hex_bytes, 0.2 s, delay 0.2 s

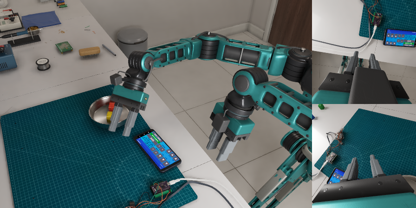R -109 626 633, -31 71 -64, -90 0 44, 36. L 155 601 529, -25 96 -13, -45 0 89, 34. Camera 726, 0 64 77, 100 1 0

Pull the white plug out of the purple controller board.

84E74D85C9238016DF9D586F83A8837FA86B7FDA48
